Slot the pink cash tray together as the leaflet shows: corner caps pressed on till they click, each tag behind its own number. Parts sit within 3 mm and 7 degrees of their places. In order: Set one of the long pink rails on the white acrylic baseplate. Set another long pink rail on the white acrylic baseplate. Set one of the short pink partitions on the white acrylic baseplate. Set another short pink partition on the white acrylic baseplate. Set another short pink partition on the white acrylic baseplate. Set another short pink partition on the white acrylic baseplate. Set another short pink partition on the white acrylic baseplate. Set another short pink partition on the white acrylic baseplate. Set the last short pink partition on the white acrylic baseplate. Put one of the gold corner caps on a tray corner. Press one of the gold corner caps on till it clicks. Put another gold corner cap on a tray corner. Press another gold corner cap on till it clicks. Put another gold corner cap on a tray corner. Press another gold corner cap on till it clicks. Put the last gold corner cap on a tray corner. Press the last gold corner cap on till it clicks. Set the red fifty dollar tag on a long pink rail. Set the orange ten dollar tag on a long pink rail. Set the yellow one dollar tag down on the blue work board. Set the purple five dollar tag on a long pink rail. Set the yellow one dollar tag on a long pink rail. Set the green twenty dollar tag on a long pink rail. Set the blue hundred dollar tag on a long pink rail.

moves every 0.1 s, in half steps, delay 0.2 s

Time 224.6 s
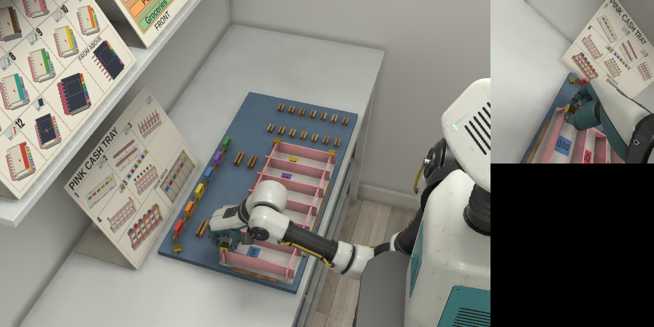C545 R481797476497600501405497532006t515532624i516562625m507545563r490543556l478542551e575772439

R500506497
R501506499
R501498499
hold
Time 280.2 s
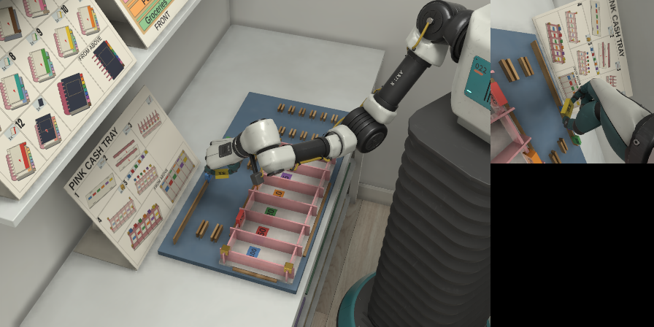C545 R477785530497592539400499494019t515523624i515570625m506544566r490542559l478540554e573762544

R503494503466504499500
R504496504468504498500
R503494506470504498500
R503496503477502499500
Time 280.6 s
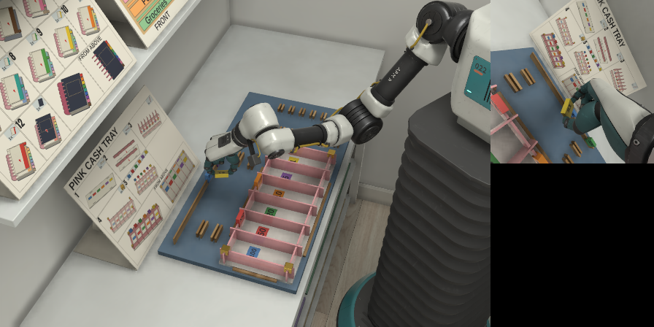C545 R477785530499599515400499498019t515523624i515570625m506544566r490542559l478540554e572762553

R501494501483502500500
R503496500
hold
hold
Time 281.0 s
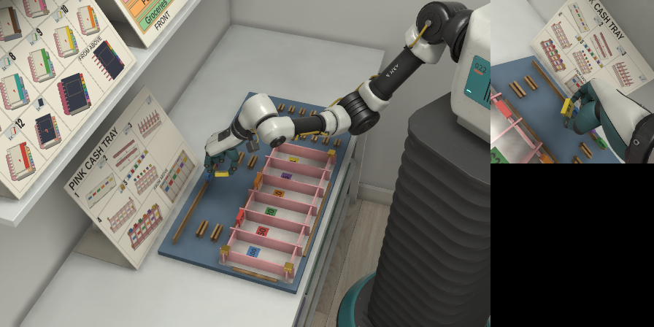C545 R477785530500600500400500500019t515523624i515570625m506544566r490542559l478540554e571762562

hold
B498498500
B493494500
B485489500
B478483500
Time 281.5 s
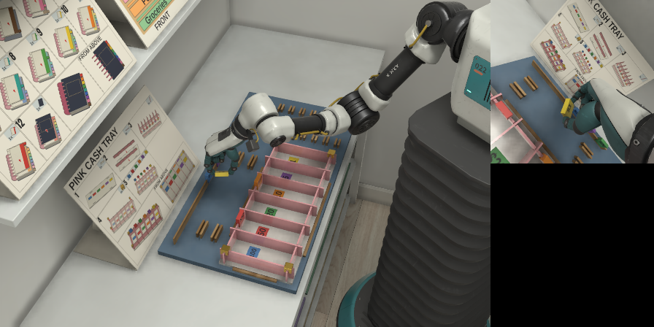C545 R478785530500600500400500500019t515523624i515570625m506544566r490542559l478540554e571762563

B472479501
B468476501
B467475500
B468476500
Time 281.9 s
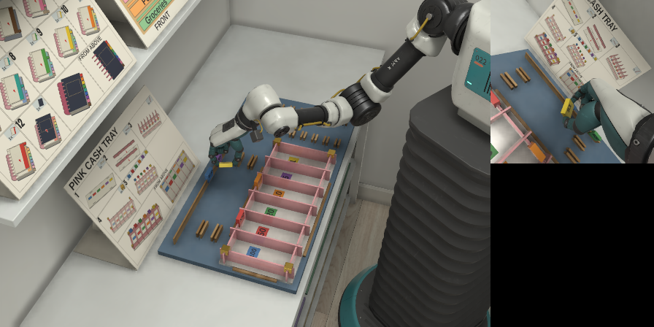C545 R481785541500600500400500500019t515523624i515570625m506544566r490542559l478540554e574762574

B471478501
B476481501
Rt501506499m500500501 B483486500
B490493500
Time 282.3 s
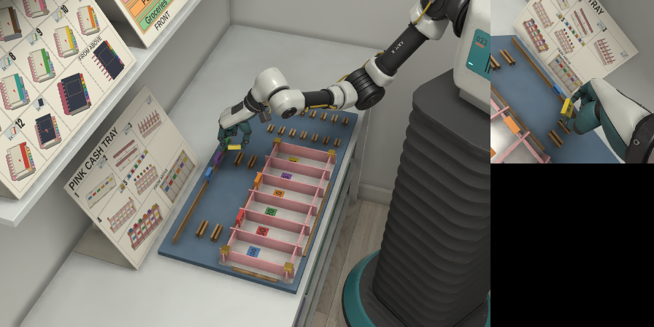C545 R486785558500600499400500500019t515523624i515570625m506544566r490542559l478540554e579762590

hold
hold
hold
hold
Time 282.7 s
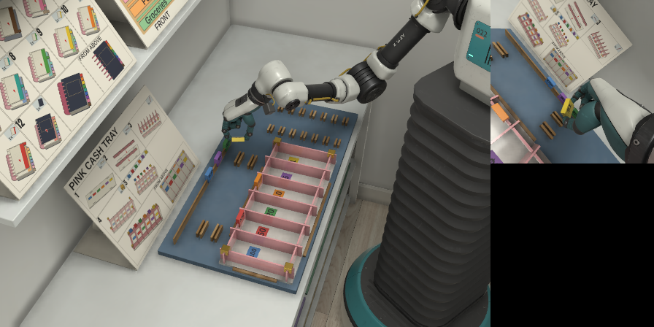C545 R488784564500600499400500500019t515523624i515570625m506544567r490542559l478540554e581762595

hold
hold
hold
hold
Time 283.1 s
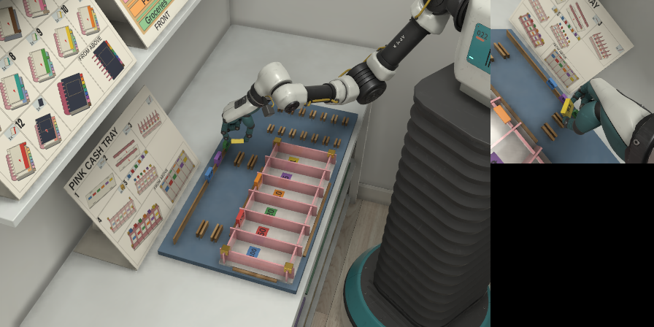C545 R488785563500600500400500500019t515523624i515570625m506544567r490542559l478540554e581762596

hold
hold
R504496510494506503500
R508496520489512505500
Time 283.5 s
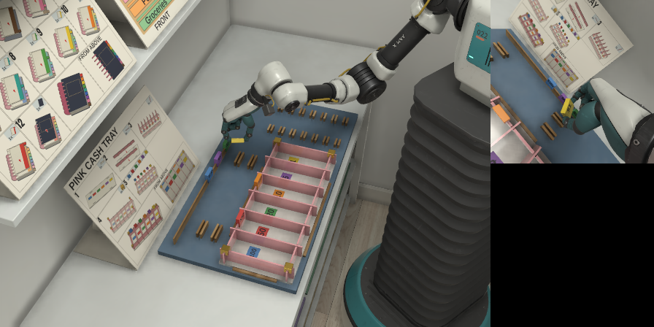C545 R488785563500600500400500500019t515523624i515570625m506544567r490542559l478540554e581762596

R511498531483516508500
R513498537480520511500
R513496543477524511500
R513496543476526512500
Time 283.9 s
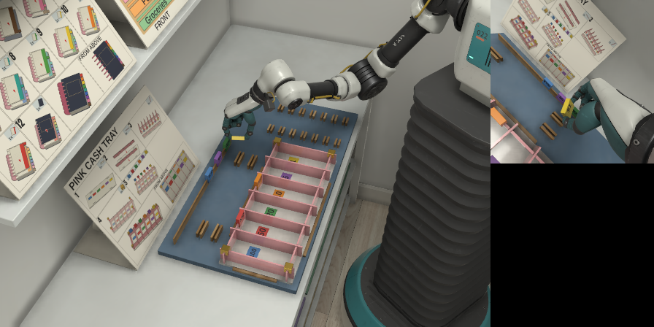C545 R488785566496600492400497507019t515523624i515570625m506544567r490542559l478540554e583763603

R512498541476526512500
R513498540476524512500
R513498540476524512500
R515498541476526512500
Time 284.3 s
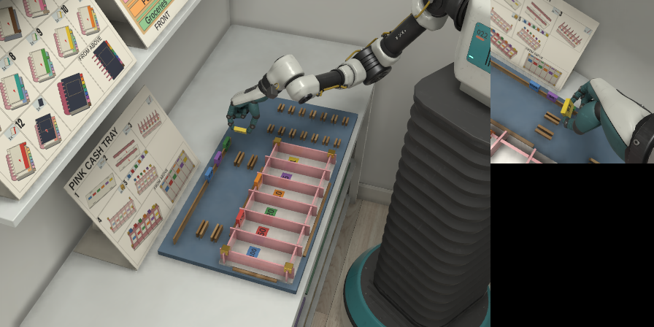C545 R490785575485596477404491526019t515523624i515570625m506544567r490542559l478540554e589761619

R513498540474526511500
R513500540474524511500
R512500541476524512500
R512500541476526512500
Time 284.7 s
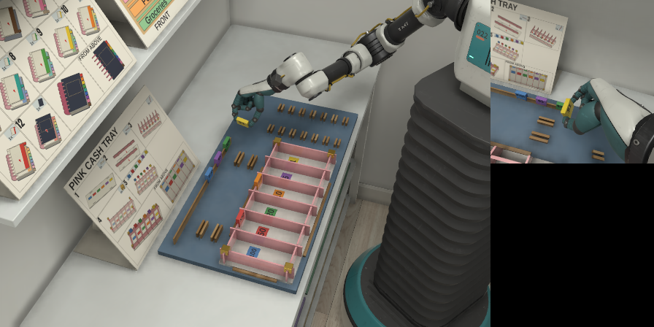C545 R493785584472589464411490545019t515523624i515570625m506544567r490542559l478540554e595756635

R512500538476526512500
R513500537476524512500
R513504537476524512500
R512510538474526511500
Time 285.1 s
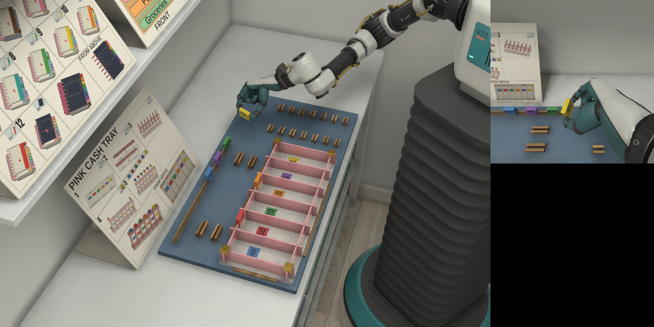C545 R494785593457578455422492562019t515523624i515570625m506544567r490542559l478540554e599748647

R510528537474526511500
R510546534477522511500
R508570523486516508500
R503582509
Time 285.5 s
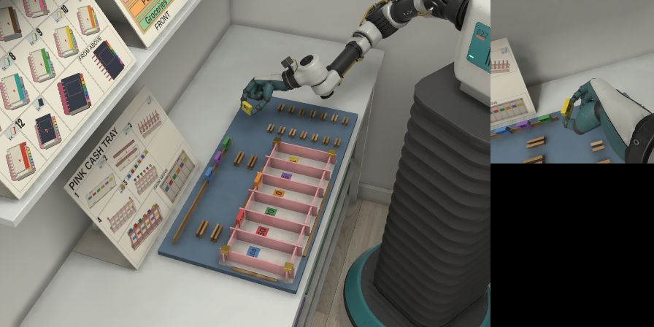C545 R496787601442565451435499576019t515523624i515570625m506544567r490542559l478540554e603744652

R500572497
R502550496t501507499i500494499m500500499
R502524496t501506499i500496499l501500499
hold
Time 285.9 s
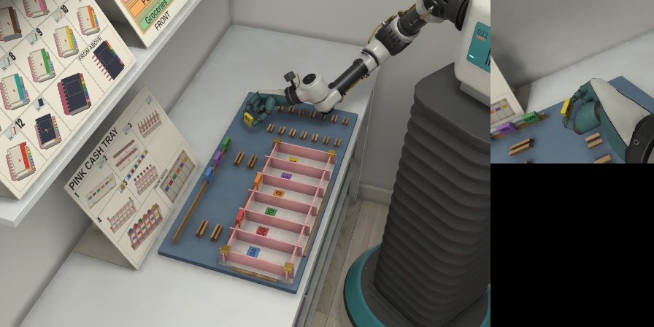C545 R497802604436560452441502581019t515523624i515570625m506544567r490542559l478540554e610755643

Rt501505499
Ri501495499
hold
hold
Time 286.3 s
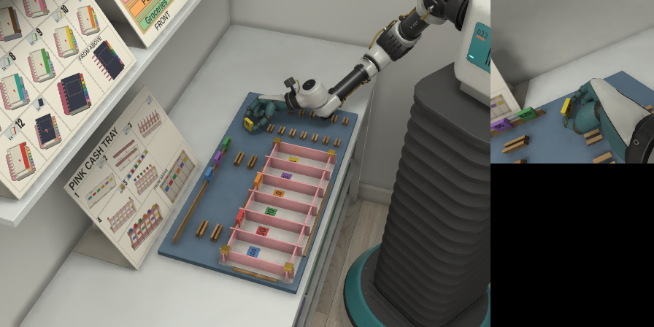C545 R497807604436560451441502581019t516523624i515571625m506544566r490542559l479540553e611757641

R499498499
R496498498
hold
hold
hold
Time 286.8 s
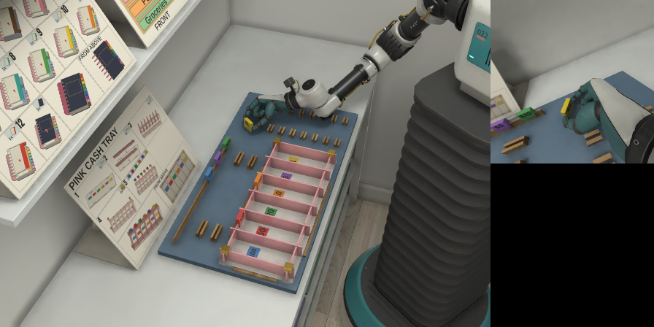C545 R497807604436560452441502581019t516523624i515571625m506544566r490542559l479540553e611757641

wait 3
Rt499505499m500500501l500500501
hold
hold
R500500497
R503502497503498500500
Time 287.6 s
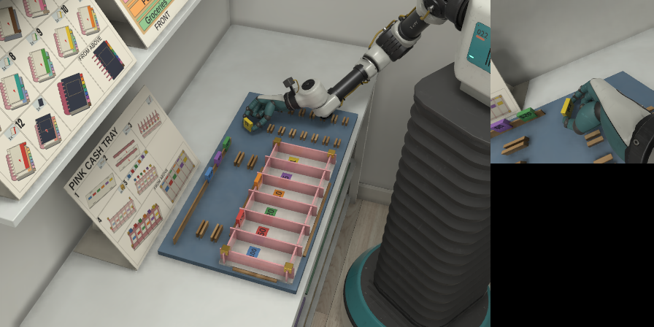C545 R497807604436560452441502581019t515523624i515571625m506544567r490542559l479540554e611757641

R503506497
R500508497
R499506496
R500508497
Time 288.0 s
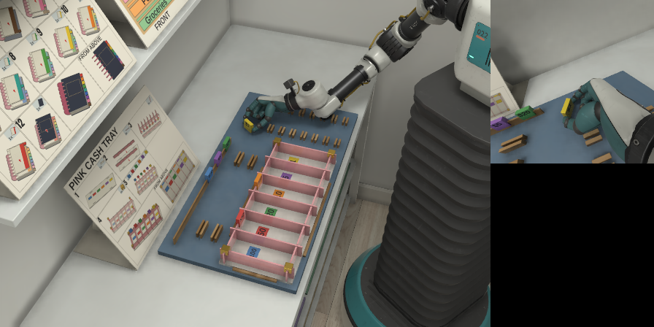C545 R497808604437561452440501580019t515523624i515571625m506544567r490542559l479540554e611757640

R501508499
R500506497
R500498497t501506499i500494499
Rm500501499l500500499
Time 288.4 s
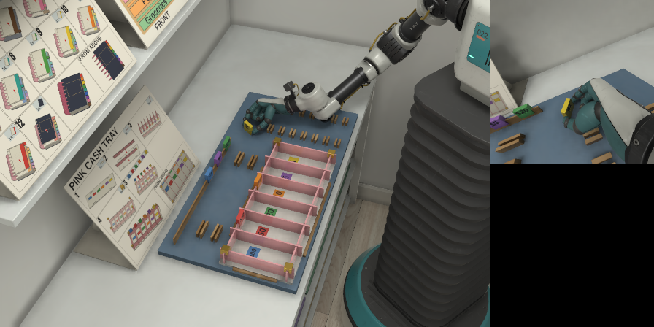C545 R497810604437561452440501580019t515523624i515571625m506544567r490542559l479540554e611758639

R499496499
Rr500500499
Rm500500499
hold
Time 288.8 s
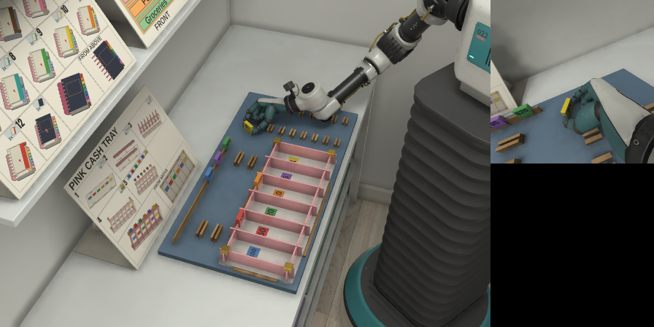C545 R497810604437561452440501580019t515524624i515571625m506545566r490542559l479540553e611758639

Rt500505499i501495499
Rt500502500i500498500
Rt500499500i500501500m500500501
Rt500497500i500503500
Rt500495500i500505500
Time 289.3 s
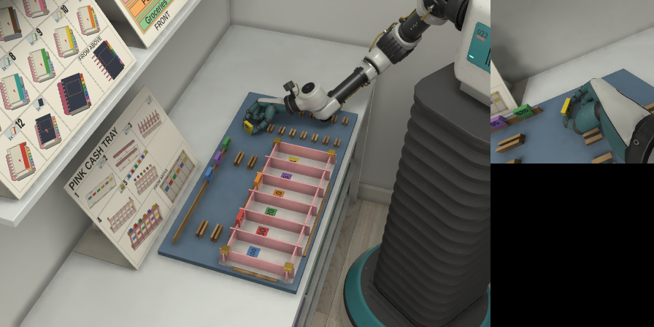C545 R497810604437561452440501580019t515523624i515571625m506545565r490542558l479540553e611758639

hold
Rt500497500m500499504r500500502l500500502
Rt500498500m500499505
R500496497m500500506r500499506l500499505
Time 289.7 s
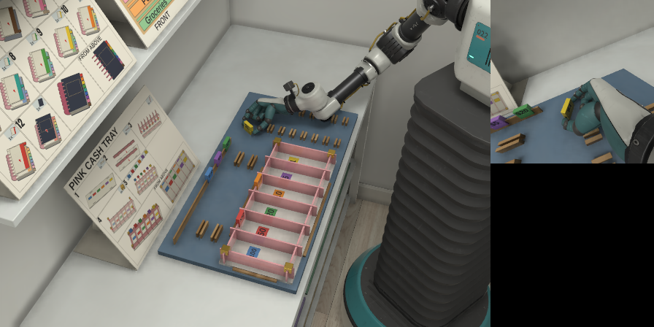C545 R497810604437561452440501580026t515519624i515576625m506545566r490542558l479540553e611758639

R500486497m500500504
R500474497r500498503l501499503
R501468499r500500502
R501470499m500500501l500500501
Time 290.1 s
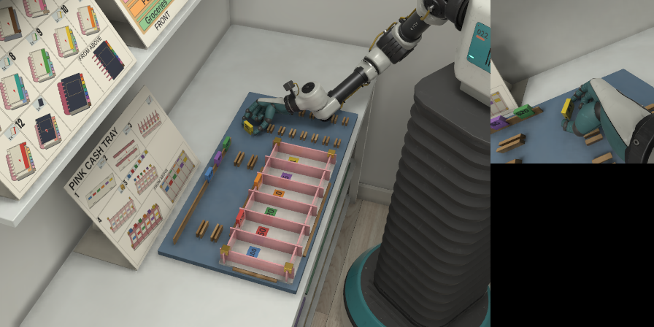C545 R497809604437561452440501580028t515517624i515576625m506544573r490541563l478539557e611758640

R500482497l500500501
R500492497r500500501
Ri500501500
hold
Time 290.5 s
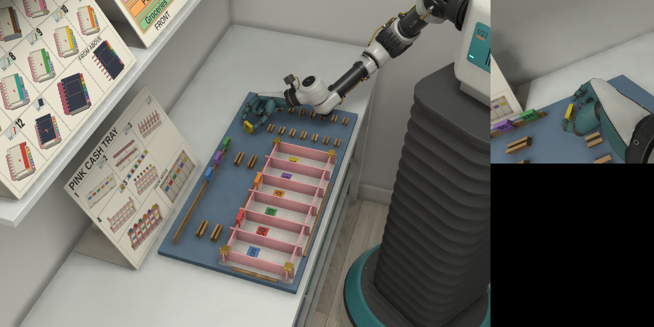C545 R497804604437561452440501580028t515517624i515576625m506543574r490541565l479539559e610755643

hold
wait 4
R493482490504496496500t500504500i500495500
R488466481510494493500t500512500i500488500
R480466467517490489500t500505500i500494500
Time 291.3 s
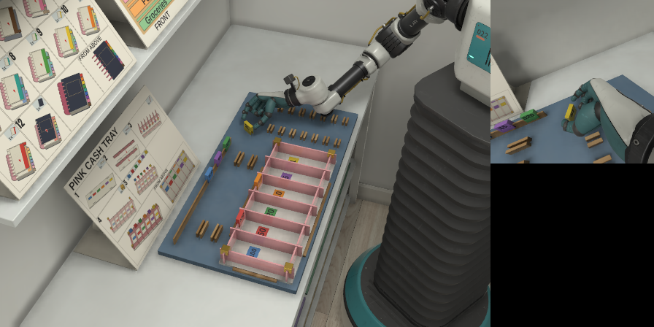C545 R497803604437561452440501580028t515517624i515577625m506543574r490540566l479539559e610755643

R474478455522486485500t500505499i501495499m500500499r500500499
R469486450525482482500t500502500i500496500m500500501r499500500
R467490448527482479500
R467494448529482481500t500502501m500500501r500500501
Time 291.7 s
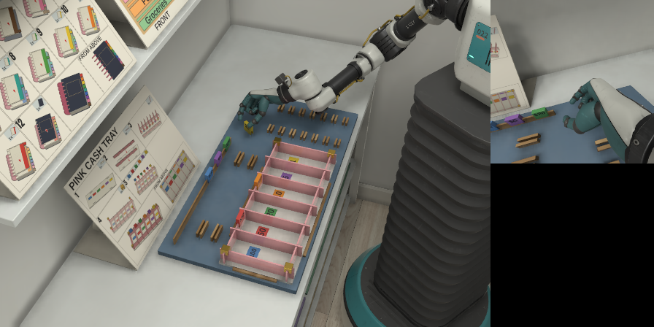C545 R493798598445570454434498575016t515525624i515569625m506543574r490540566l479539559e606756640

R469494447527482482500t500501500i500498499
R469494447529482481500t500506499i501493498m500500498r500500499l500500499
R469494447529482481500t500502500i500497500m500500499r500500499l501500500
R470494448526482481500t501506499i501495499m500500498r500500498l500500499
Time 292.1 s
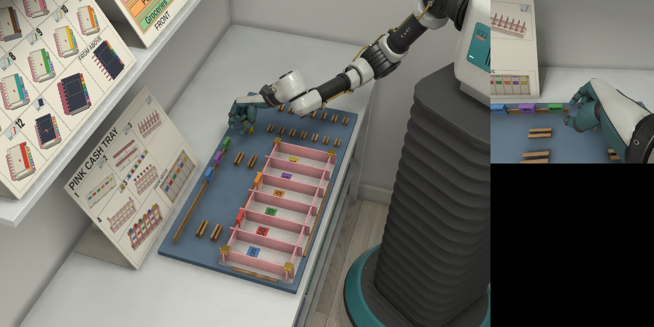C545 R487798588462585463424494565012t515527624i515565625m506543575r490540566l479539559e597762625

R470494448526482481500t500498501i500504501m500500501r500500501l500500501
R469496450527484482500
R469496447527484482500i499504501
R470494448527482482500t500499500
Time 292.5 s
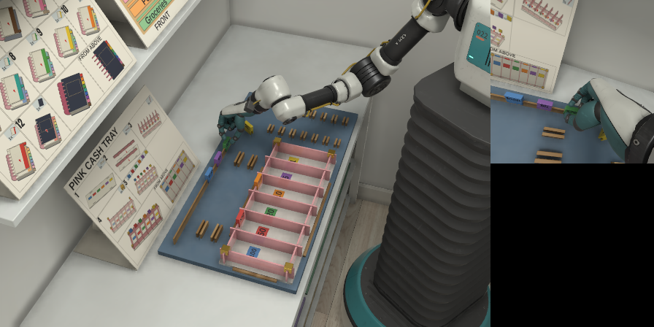C545 R480798576481596479414494551007t515531624i516562625m507543574r490540566l478539559e586764606

R473494454524484485500
R480496464519488488500
R489496474513492490500
R496494487507496496500
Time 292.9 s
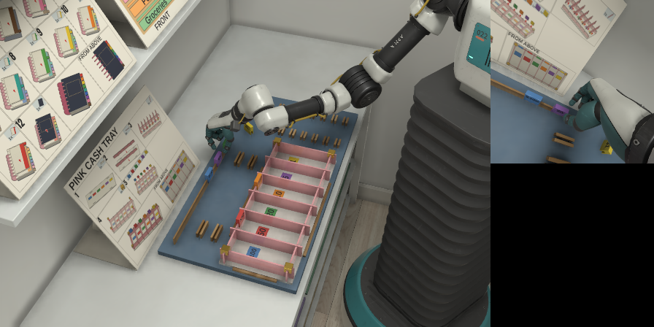C545 R474798567494600495409496541010t515529625i515565625m507543574r490540566l478539560e576758587

hold
R503496500
hold
hold
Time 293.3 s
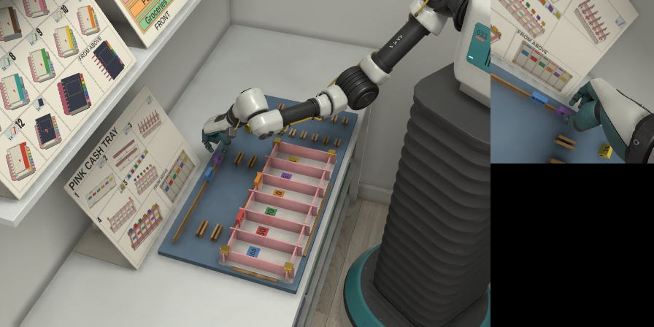C545 R472798564498600501407498537010t515529624i515565625m507543574r490540566l478539560e573755581

hold
R504496499
R506496500
hold
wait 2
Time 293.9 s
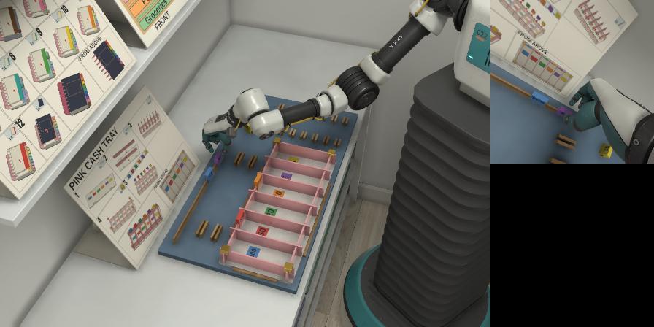C545 R472798564498600501407498537010t515529624i515565625m507543574r490540566l478539560e573756581

R504508502
R507518504500502500500
R507522502
R504518502
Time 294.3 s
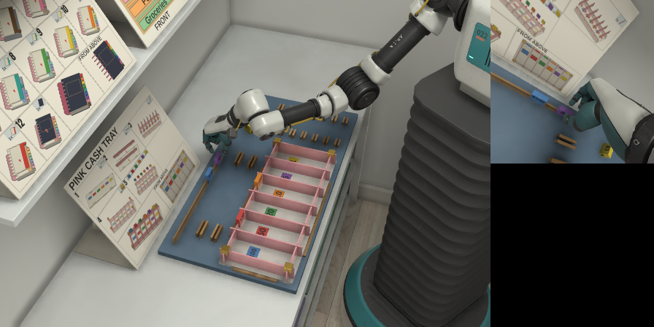C545 R473799564498600501407498537010t515529624i515565625m507543574r490540566l478539560e573756581

R503510500
hold
hold
Rt500506500i501495500
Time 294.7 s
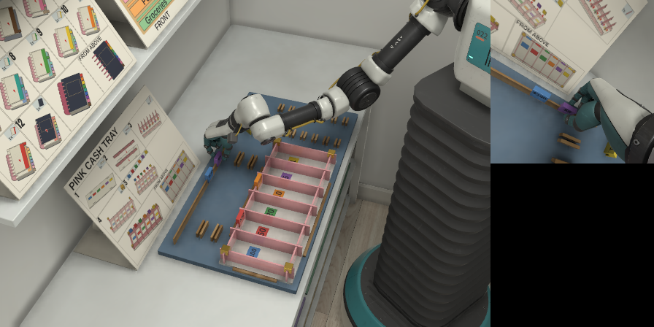C545 R473803565498600501407498538010t515529624i515565625m507543574r490540566l478539560e574756581

hold
Rt500505500i500495500
Rt500505500i500495500
Rt500505500i500495500
Rt500501499i500498499
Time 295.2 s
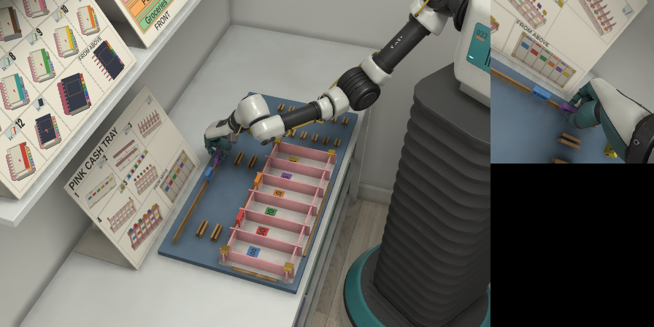C545 R473803565498600501407498538002t515534625i516560625m507543574r490540566l478539560e574756581

Rt500505498i501494498m500500499r500500499l501500499
Rt501510496i502489496m500500497r500500497l501500497
Rt501512496i502488496
Rm500500497r500500497l501500497
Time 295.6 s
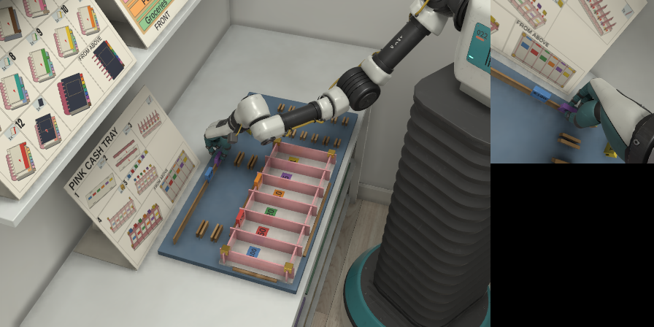C545 R473803565498600501407498538000t515535624i516558626m507543574r490540566l479539560e574756581

Ri502488496m500500497r500500497l501500497
Rm500500497r500500497
Rm500500497r500500497l500500498
R504494499
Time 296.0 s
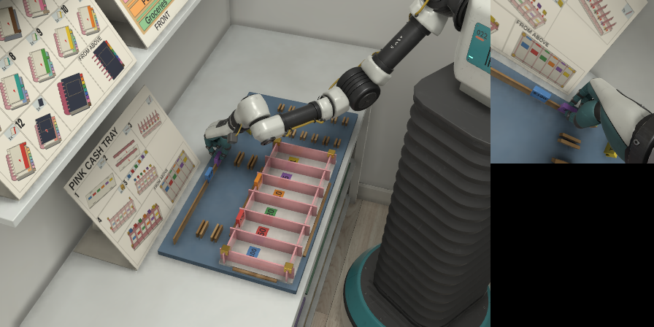C545 R473803565498600501408498538000t515537624i516558625m507544570r490540562l479539556e574756581

R504478499m500500497r500501497l500501498
R506460497
R517444495m500500497l500501498
R537440490r499501498l500501499
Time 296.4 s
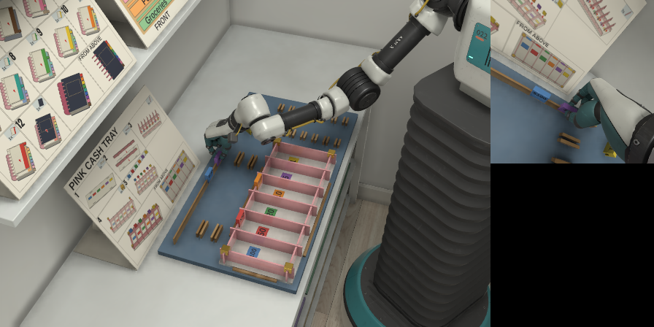C545 R473802565498600501408498538000t515537624i516558626m507544567r490540559l479539553e574756581

R561458480
R583482471500498500500m500501498r500501499l500501499
R593494470
R594498468501498499500
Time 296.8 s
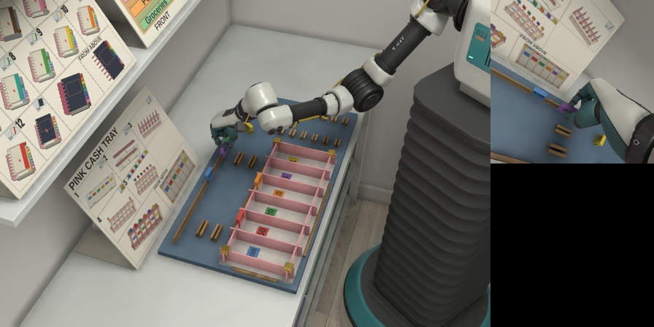C545 R480792562498600500408498538000t515537624i516558626m507544564r490541557l478541551e578759582

R590498470r500502499
R581500472
R561504480499498499500
R540506487
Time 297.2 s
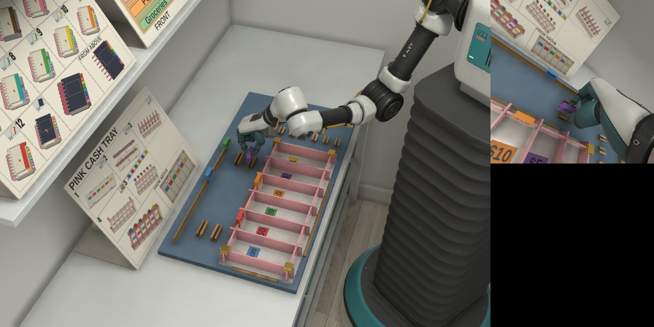C545 R499791556497600501407497537000t515537624i516558626m507545563r490542556l478542551e593767580

R519504493
hold
hold
hold
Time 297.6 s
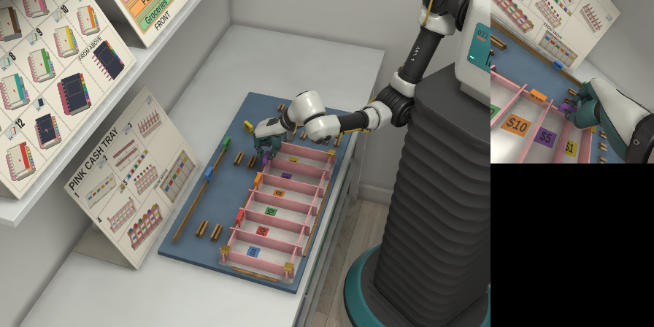C545 R509793553498600500407498536000t515537624i516558626m507545563r490543555l478542551e601770578

R503496497
hold
hold
hold
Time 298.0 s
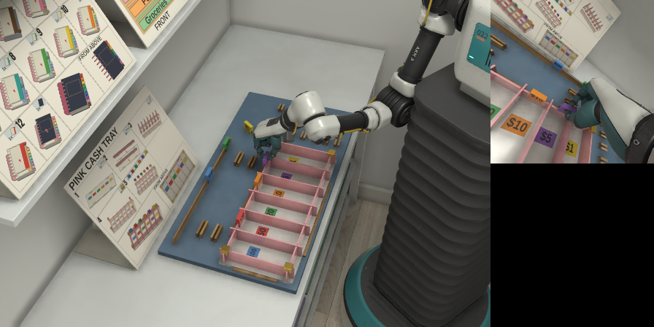C545 R508793553498600500407498536000t515537624i516558626m507545563r490543555l478542551e601770578

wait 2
R500500500
R500504500
R500506500
R503508500
R503508500
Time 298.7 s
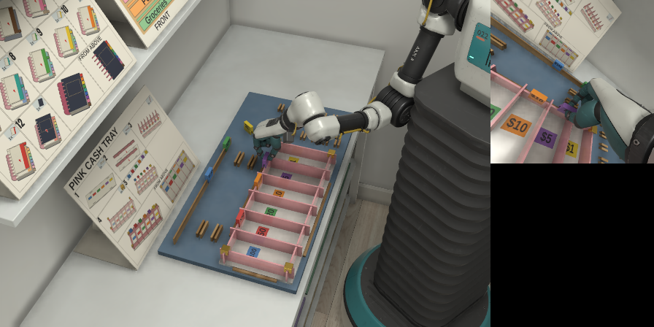C545 R508793553498600500407498536000t515537624i516558626m507545563r490543555l478542551e601770578

R503508500
R501508499
R501508499
R501508499
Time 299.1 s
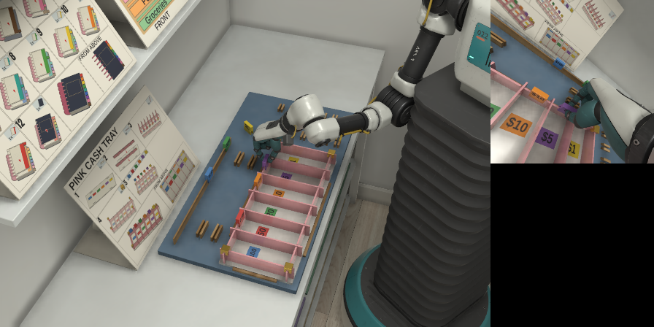C545 R508795553498600500407498536000t515537624i516558626m507545563r490543555l478542551e601770579

R503506500t502511497
R503502500
hold
R501500499
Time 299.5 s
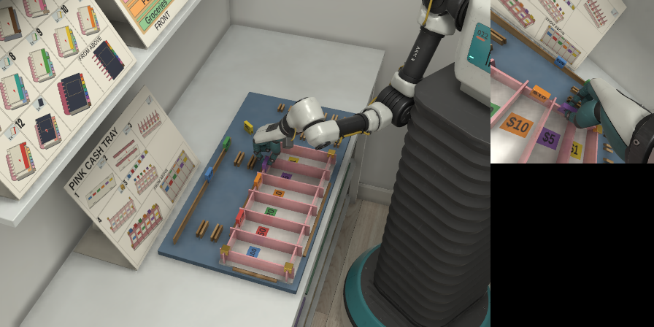C545 R508798553498600500407498536000t515537624i516558626m507545563r490543555l478542551e602770579

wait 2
Rt501506498i501493498
Rt500501500i500499500
Rt500498500i500502500
Rt500496500i500504500
Rt500495500i499505500m500500502r500499502l500499501
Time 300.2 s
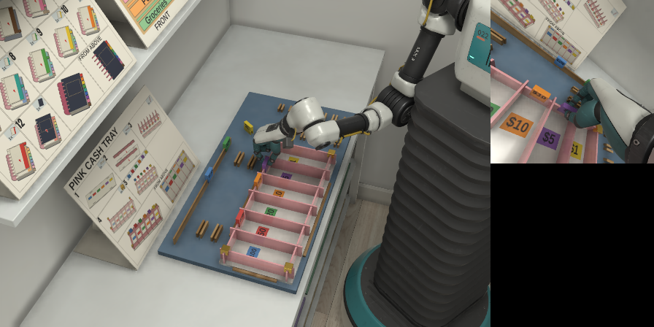C545 R508798553498600500407498536000t516536624i516558626m507545563r490543555l478542551e602770579

R501496499500502500500t500495500i499504500m500499505r500498504l500499503
Rt500497500m500499504r500496505l501498506
R503496497500500500500m499499507r500498506
R504488499t500499500i500501500m499500504
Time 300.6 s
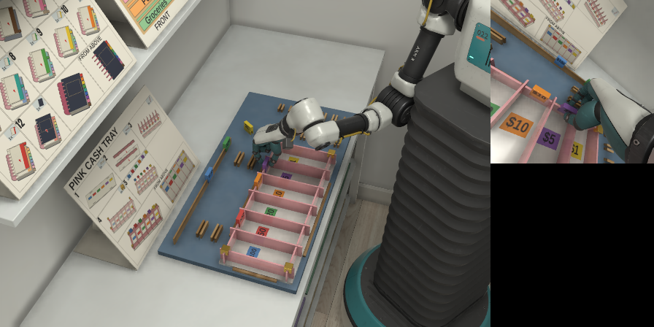C545 R508798553498600500407498536008t515531624i515563626m507544565r490542558l478541552e602770579

R503468500m500501504r500501503l500500502
R498458510500494500500m500500502r500500502l500500502
R492464530500482500500m500500502r500500502
R489476549500472500500m500500502l500500502
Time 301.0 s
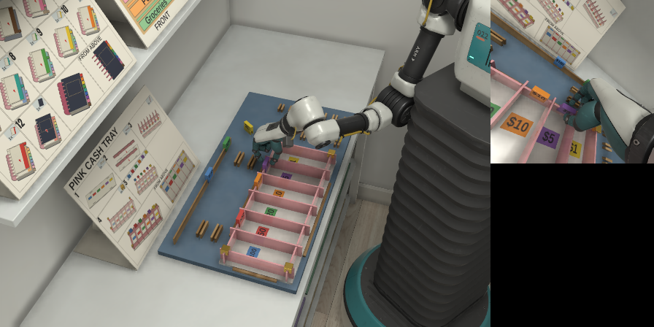C545 R508797553498600500407499536010t515529624i515565626m506543570r490540563l479539557e601770578

R489488561500468500500m500500502
R487494565500466500500
R487496562500464500500r500500501
R486496560500464500500
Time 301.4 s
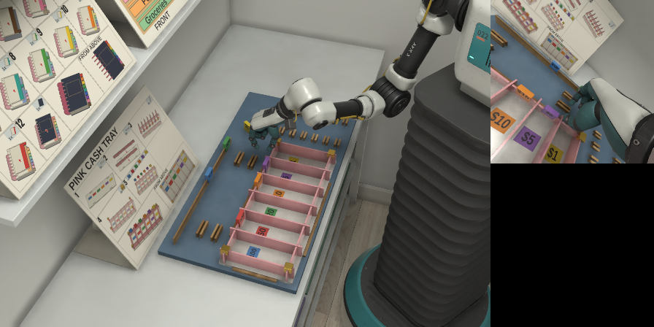C545 R506791562498600500402498519010t515529624i515565626m506543573r490540565l479539560e598770593

R487496562500464503500
R487496562499466501500
R487496562500466500500
R484496562500464500500
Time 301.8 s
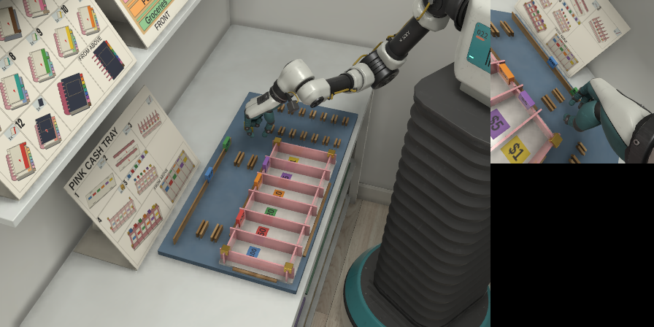C545 R502791576498600500400498493010t515529624i515565626m506543574r490540566l479539560e594763620

R486498560499464501500
R486496563499464501500
R486496563500466500500
R486506555500468500500
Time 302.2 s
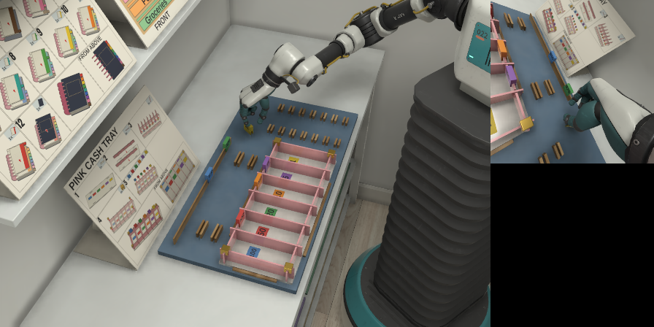C545 R499791590498600499406498467010t515529624i515565626m506543574r490540566l479539560e588743646

R489526541500476500500
R492540527500486500500
R497540511500494500500
R501532501500498500500
